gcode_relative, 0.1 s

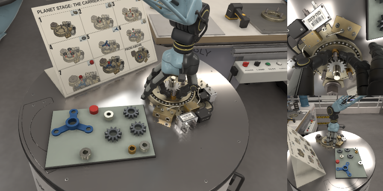R 696 497 47, 1 0 -100, -98 21 -1, 15, tips 0 -20 175, 30 98 175, 0 19 177, -30 95 176. Base. Camera 508 -99 584, 10 73 -67, 99 -8 7

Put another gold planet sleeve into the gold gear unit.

G91 G1 X-0.3 Y0.3 Z1.0 A0.0 B0.0 C0.0 S0.4
M100 (thumb) 0.0 -9.2 4.3
M100 (middle) 0.0 15.5 8.0
